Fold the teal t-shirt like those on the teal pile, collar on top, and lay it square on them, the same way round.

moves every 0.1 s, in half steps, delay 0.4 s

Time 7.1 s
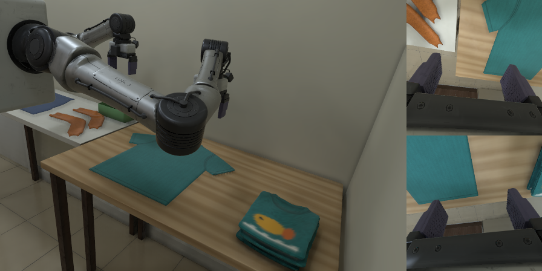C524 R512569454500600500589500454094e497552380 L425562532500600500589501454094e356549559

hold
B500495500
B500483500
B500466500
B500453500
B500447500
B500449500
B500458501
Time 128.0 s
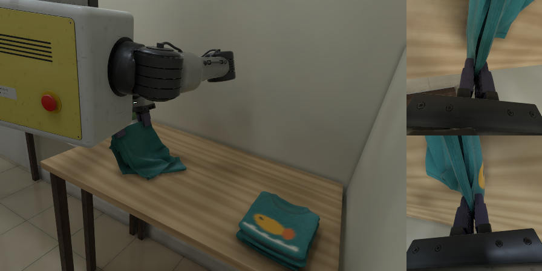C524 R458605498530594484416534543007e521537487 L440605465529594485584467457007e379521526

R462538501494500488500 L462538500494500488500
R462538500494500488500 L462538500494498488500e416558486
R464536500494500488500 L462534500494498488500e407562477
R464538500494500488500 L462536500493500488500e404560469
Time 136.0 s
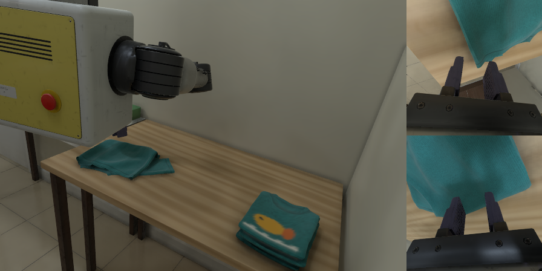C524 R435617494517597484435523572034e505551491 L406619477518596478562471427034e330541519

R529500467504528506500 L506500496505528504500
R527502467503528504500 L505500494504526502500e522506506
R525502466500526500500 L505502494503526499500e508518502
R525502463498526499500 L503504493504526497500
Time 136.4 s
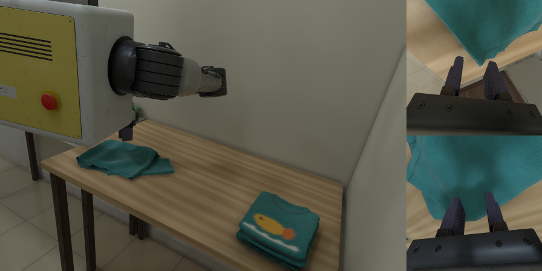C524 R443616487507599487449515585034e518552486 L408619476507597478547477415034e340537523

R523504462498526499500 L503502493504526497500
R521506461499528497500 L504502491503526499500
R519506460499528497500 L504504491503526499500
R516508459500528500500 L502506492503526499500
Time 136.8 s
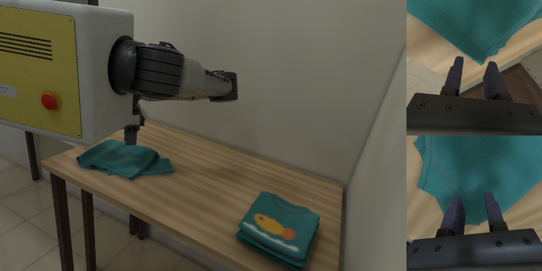C524 R449616480502599488467512594034e527554481 L409619475502598479530480407034e346538524

R516508459500526500500e520512481 L500506491504526497500
R514510458498526499500 L501506489504526497500
R512510457498528499500 L499508488503526499500
R508512455498528499500 L499508488503526499500
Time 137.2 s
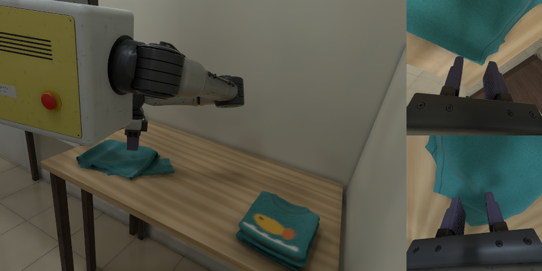C524 R453617471501599487486513598034e532557476 L410620473499598482511482402034e350538525

R506514456498526499500 L498508486504526497500e511518501
R506514456500526500500 L498510486504526497500e502532496
R504514460500526500500 L497510488503524499500
R501508474500516500500
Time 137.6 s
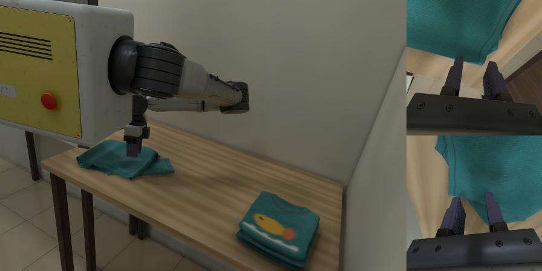C524 R456619462498599487506513599034e536560472 L410621471497599484492484402034e355539526

hold
L499500502500500500500
hold
R501502498500500500503
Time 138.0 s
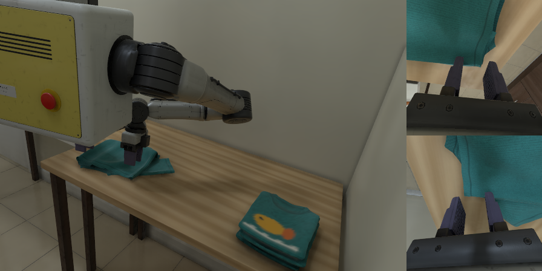C524 R456622453496599487525514596034e539566467 L409623468496599487474486405034e357543526

R501506498501500498500 L502506496503500499500
R500512496504500497500 L504512495505500498500
R499518493506500496500 L506518492507500499500
R500522491508500497496 L506520492508500497500
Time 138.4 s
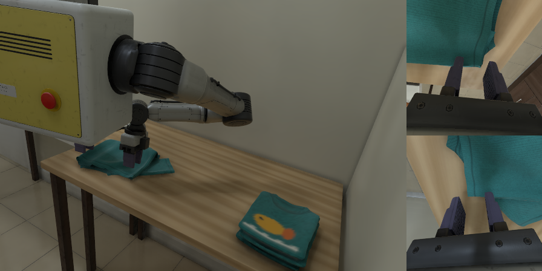C524 R456622452496599487527514595034e539567466 L409623468496599487472486405034e357543526

R502524492510500498500 L507522490508500497500
R500524491510500498500 L505522489508500497500
R499524493508500497505 L507520490510500498500
R499524493508500497515 L506518492509500495500
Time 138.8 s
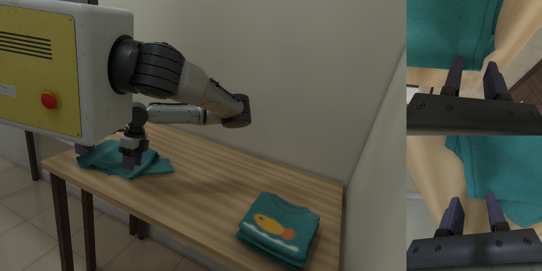C524 R456625451497599489527511596037e538569466 L410626467497599490472490405034e359546526

R501520494508502497500 L505516494508500497500
R501516494 L503514493505500498500
R500508496503500499500
R500502500503500499493
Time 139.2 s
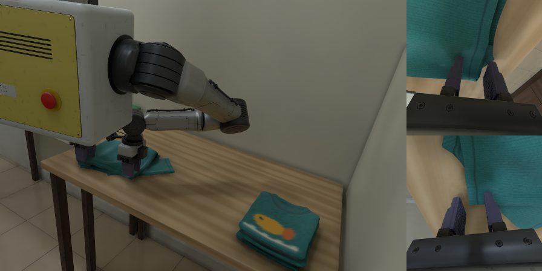C524 R456630449499600496528504596032e536573465 L411630465499600496472496404034e363552525

R499500502500500500500
hold
hold
hold
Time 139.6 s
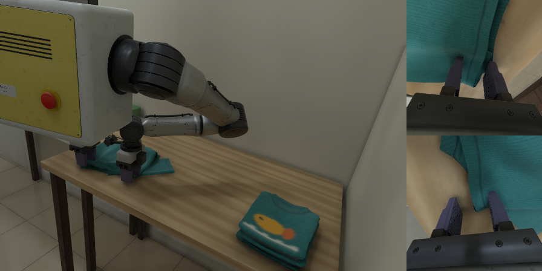C524 R457633448501600500528500596047e535576464 L412633464500600500472500404034e365556524

hold
hold
hold
hold
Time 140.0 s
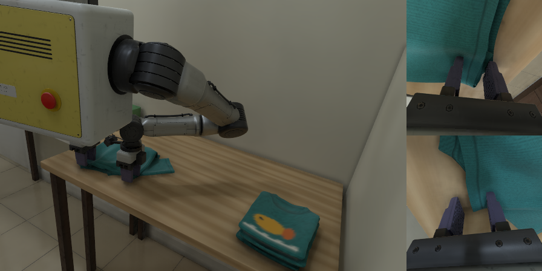C524 R457633448501600500528500596033e535576464 L412633464500600500472500404034e365556524

L501502498
hold
hold
L498500499
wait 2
R500506500
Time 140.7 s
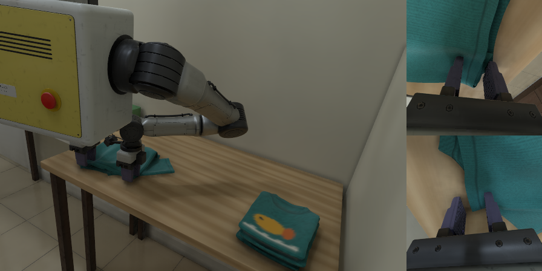C524 R457633448501600500528500596032e535576464 L412633464500600500472500404034e365556524

R500510500
R501508498
R501506498
hold
R501506498498500499496 L501500498500500500495
hold
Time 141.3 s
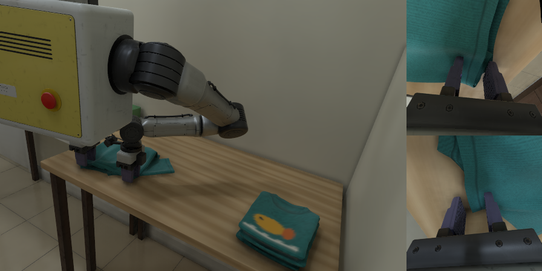C524 R456634448500600500528500596032e535577463 L412633464501600500472500404034e365556524

L500500500500500500495
hold
hold
hold
R499506497498500499496 L499502497500500500496
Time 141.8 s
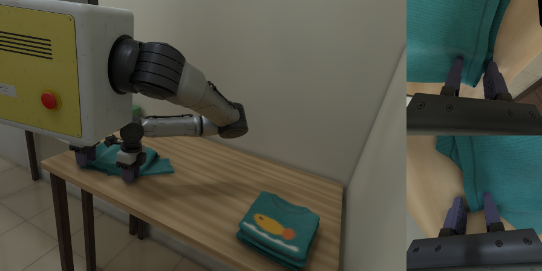C524 R457634448500600500528500596028e535577463 L412633464501600500472500404032e365556524

R501506498 L500502500e495508497
R500506500498500499495 L499500502500500500490e488512497
R501506503 L501500503500500500490
R501506503498500499496 L501500503500500500491
R501506503
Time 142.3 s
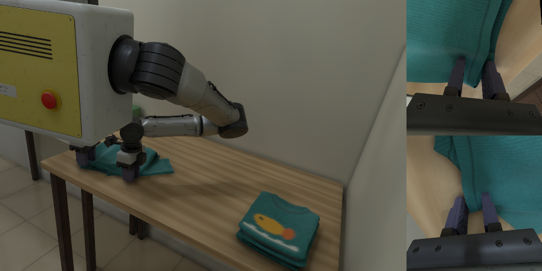C524 R457634449501600500528500596024e535577463 L412633464501600500472501404029e365556524

R501506503498500499496 L501502503500500500497
R502506505 L500502504
R502506505500500500497 L502500505500500500497
R502506505500500500500 L502500505
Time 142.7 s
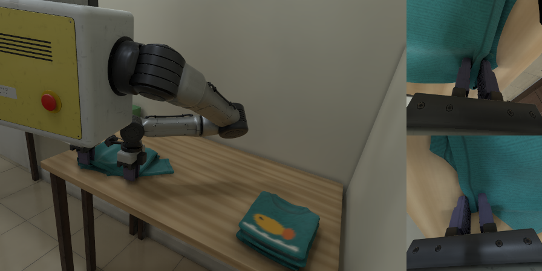C524 R457634449501600500528499596015e536577464 L412633465501600501472501404015e363558524

R503506504498500499497 L502500505500500500497
R502506505 L500500504
R502506505 L500500504
R502506505 L500500504
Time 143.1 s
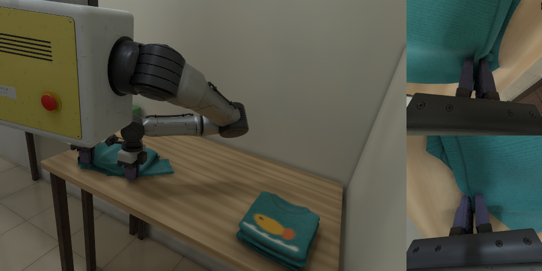C524 R457634450501600500528500596007e536576464 L413633466501600501472501404009e363557524

R503506508 L502500505
hold
hold
hold
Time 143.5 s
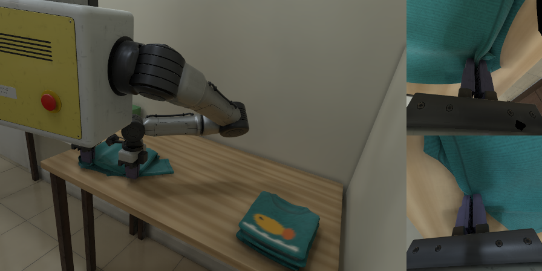C524 R457634451500600500528500596003e536576464 L413633466501600501472501404005e363556524

R502506501
hold
hold
R503494508496500500500e505484504 L501492507495500502500
R505484513493500501500 L504482515492500503500
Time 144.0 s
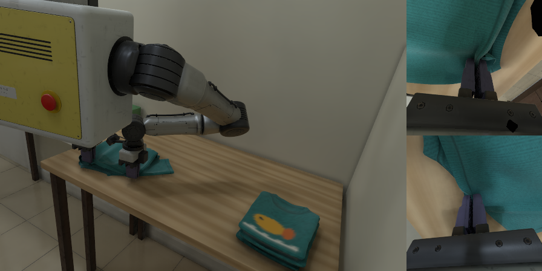C524 R457634452500600500528500596003e536575464 L413633467501600501472501404005e362556524

R507474521490500502500 L507474523489500504500
R507470521489500504500 L507472523488500503500
R507466523489500504500 L506468520488500503500
R506466525488500503500 L507468523488500503500
R508464529488500503500 L507466528487500505500
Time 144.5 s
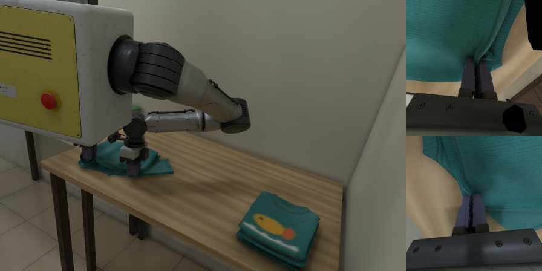C524 R458632453500600497528503596003e537573465 L414630469499600497472497404005e362553525

R509462531489500504500 L509464531489500504500
R510460534492500503500 L511462532492500503500
R509460536 L512462535495500502500
R511458541497500501500 L511460541495500502500
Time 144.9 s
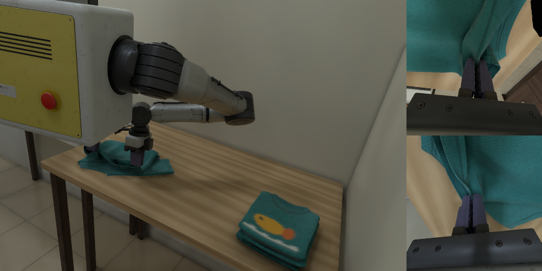C524 R459625458497599488528512595003e540566466 L415624474497599488472487405005e359545526

R512458544497500501500 L512458544495500502500
R513456546496500500500 L514456545495500502500
R513458546495500502500 L514456545495500502500
R513458546e506460505 L512458548495500502500
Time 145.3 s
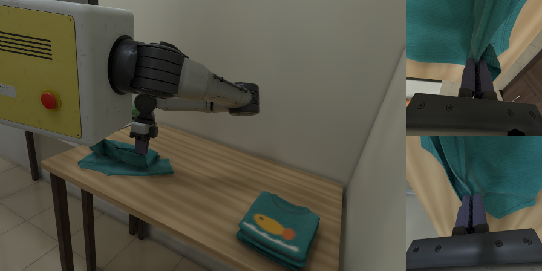C524 R462616465496599483527517595003e543558467 L417616481495598482472482406005e356536527

R512458548 L513458551
R513456551 L515456552497500501500e495468497
R517454553 L515454552
R519456553 L517456553
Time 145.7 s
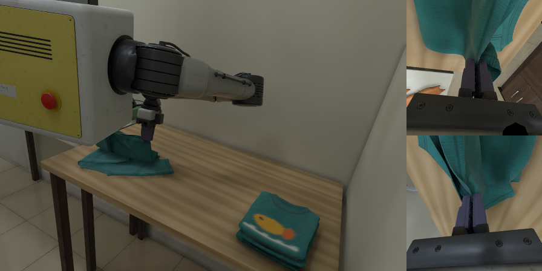C524 R464607475494598480527520594003e545551467 L420606490494597479472478407005e353529526

R518460555 L516462554
R516470554 L517470557498500499500
R515482556 L517480557497500501500
R515498556 L516498554e516500503
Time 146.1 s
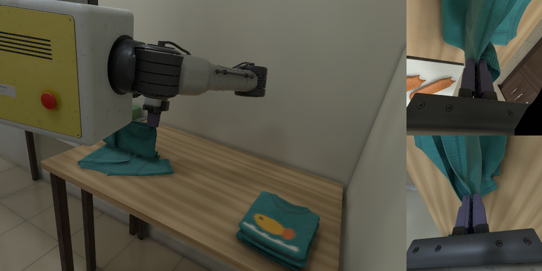C524 R468598486494598480527520594003e546543468 L423597501493597477472476407005e352522526

R515514556501500498500 L516514554
R516530554503500499500 L516532554503500499500
R517540553503500499500 L515542556
R517546553503500499500 L514548553
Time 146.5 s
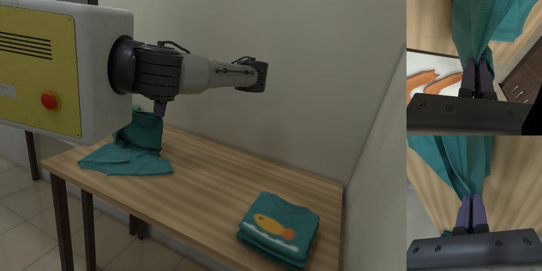C524 R471592497494598480527521594003e546539469 L427591513493597476472474407005e352520525

R516550554503500499500 L515550552
R514550553504500500500 L515552552503500499500e531530504
R515548552505500498500e480518513 L515550552
R514548549505500498500 L516548550503500499500
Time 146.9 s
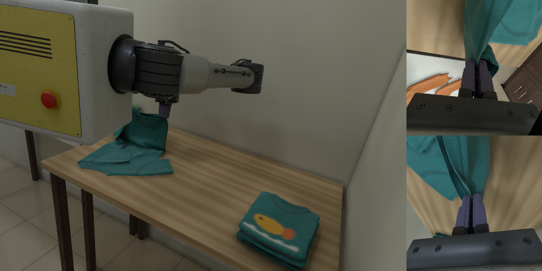C524 R475598509495598481527520594003e543541471 L430598524493597476472475407005e357524527

R513548551 L516546550503500499500
R514550549504500500500 L514548549504500500500
R513548546505500498500 L513546546
R512544544505500498500 L512544544503500499500
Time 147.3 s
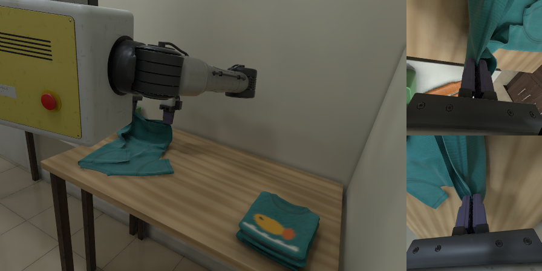C524 R478609520496599483527517595003e539546474 L434609535493597477472476407005e363531527

R511540541 L511540541504500497500
R510534538504500500500 L511534537
R510530534505500498500 L510530534503500499500
R509528531 L511528532503500499500
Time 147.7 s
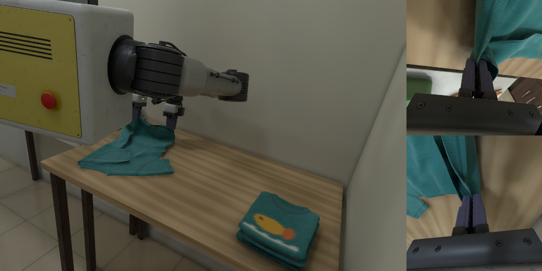C524 R481619530497599486527514595003e534551477 L437618545493597478472477407005e370538527

R508524529503500499500 L508526529
R506520525503500499500 L507522526504500500500
R507520523504500500500 L507520523
R506518520 L507518519
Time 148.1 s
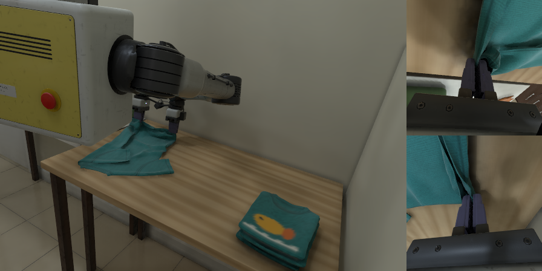C524 R483626537497599489527512595003e529555479 L439626553494598480472479406005e376545526

R506516516503502499500 L506514516
R504508511 L504508511
hold
hold
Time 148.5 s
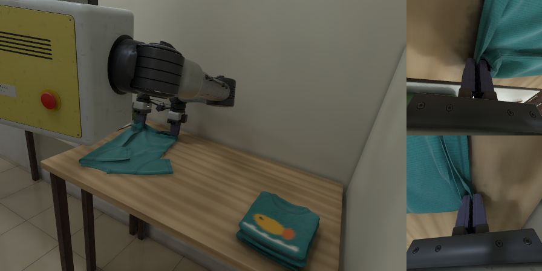C524 R485631543497600491527510596003e525558480 L441630558494598482472481406005e382550525

L500500500
hold
R500500500500500500513 L500500500501500498514
R500500500503500499500e501492503 Le498492504
L499500502503498499500
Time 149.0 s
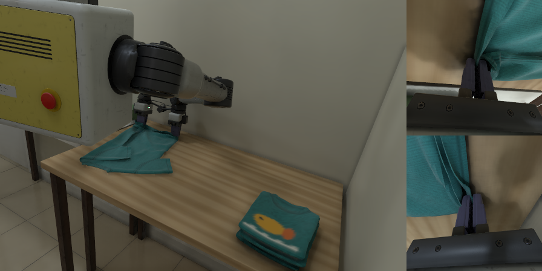C524 R486632544498600491528509596003e523559481 L441632559494598482472481406005e385552524

R500500500503498499500
R500502500503498499500
R500502500504500500500 L500500500503500499500
R500500500505500498500 L500500500505500498500
R501500503508500497500 L500500504507500499500
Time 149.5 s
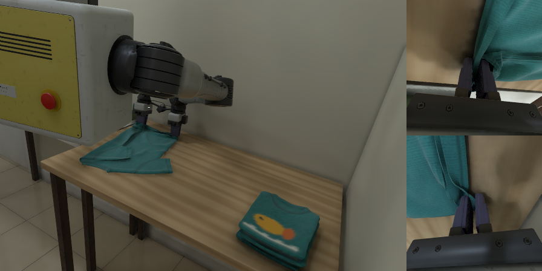C524 R485632544498600493528508596013e523558481 L441632560495598483472482406015e384551524

R501500507510500498500 L503500508508500497500
R503500508510500498500 L506500512511500496500
R502500510511500496500 L505500513511500496500
R501502512511500496500 L504500515511500496500
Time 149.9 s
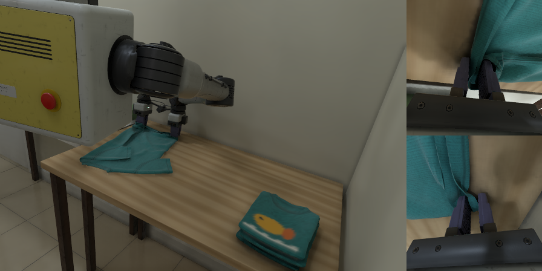C524 R486632544499600495528505596016e524558481 L441632560496599485472484405019e383550524

R503502512511500496500 L503500517511500496500
R503500512510500498500 L505500518512500497500
R504500511510500498500 L506500516512500499500
R505500509512500497500 L505500513510500498500
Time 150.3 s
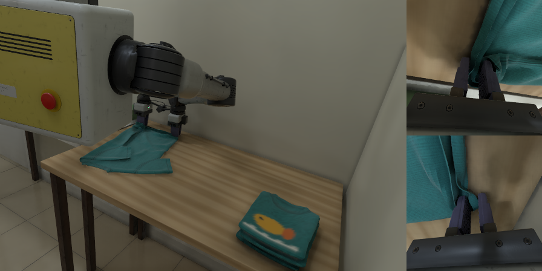C524 R486632546501600503528497596016e525558480 L442632562498600492472492404019e382549524

R504500506511500496500 L504500511511500496500
R502500505508500497500 L501500507509500495500
R501496503505500498500 L501498503505500498500
R500490500 L499492502504500500500
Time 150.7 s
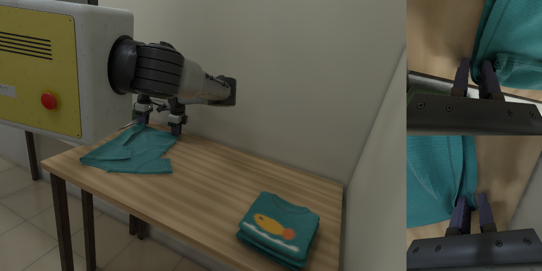C524 R487632549503599510527490596016e526557480 L443632566500600500472500404019e382549525

R501484498 L500486500504500500500
R499478497 L498480499
R497472496 L498474499503500499500
R498468495 L501470498504500497500e488472506
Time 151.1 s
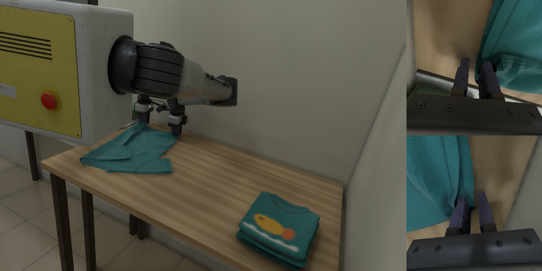C524 R487632550505599516527483595016e527557480 L443632567502600506472506404019e381548525

R499464493 L500468496503500499500
R499462493 L498466495503500499500
R497464492e512474499 L498468495503500499500
R496478494 L499480497
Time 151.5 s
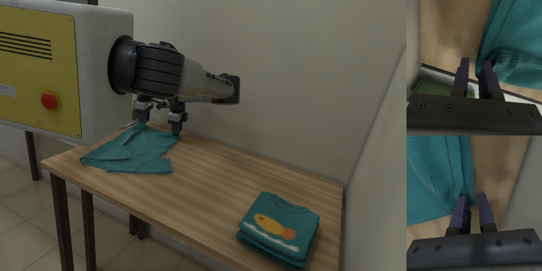C524 R487628549506598516527483595016e528555479 L443628567503600508472509404019e379545526

L501494498
hold
hold
R501498485499504502514 L504498497500494500511
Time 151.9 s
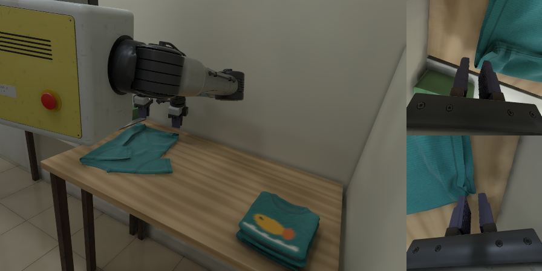C524 R486620547506598516527483595016e531550479 L443621566504599511472511405019e376539527

R501496470499510502500 L507496495500486500500
R503496457499514502500 L511496490499482497500
R502496454499514502500 L511496490499480497500
R501496452498514504500 L511496490499478497500
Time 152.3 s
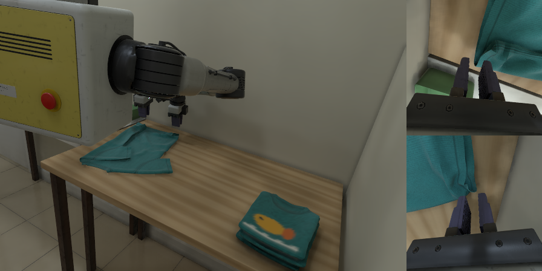C524 R486619547506599516527483595016e531549479 L443620566504599511472511405019e376539527

R501494452496516503500 L513496491499478497500
R503494448496518503500 L517496488499476497500
R502496445496518505500e528494478 L519496489499474497500e516492499
R501496443496518505500 L521496488499472497500
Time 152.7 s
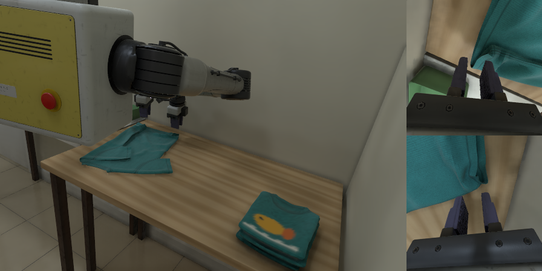C524 R487618539506599515535484592029e536549475 L445619564504599511484511402028e377538527

R502496441496520503500 L522498486499472497500
R502498441496520503500 L523498484499470497500
R501500438496522505500 L526498484499468497500
R502498441496522505500 L528498484499468497500
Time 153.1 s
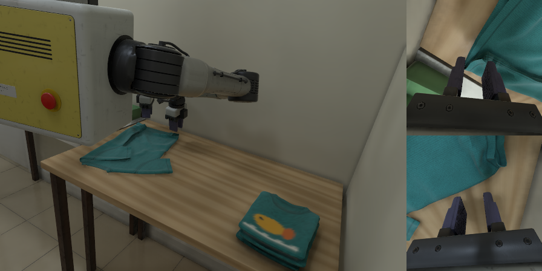C524 R486617528505599513547486587030e542549471 L448619562503599511501511401030e379537527

R502498441496522505500 L530500484499468497500
R501498443496522505500 L530500484497468496500
R501500443496522505500 L532500484497468496500e529498494
R501502447496522503500e518502476 L532500484499468497500
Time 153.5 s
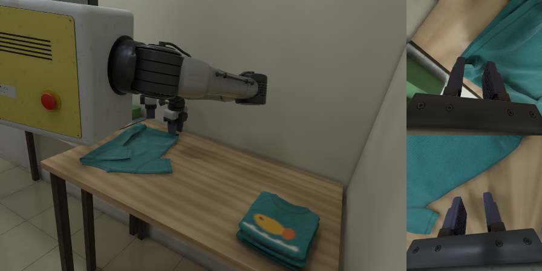C524 R487617516504599510560490580030e548549465 L453618559503599511523510403030e383537526

R502502450496522503500 L534500485499466497500
R501502452497522501500 L535502483496466498500
R499506451497520501500 L537504483496468498500
R501506452497520501500 L537502483498468499500
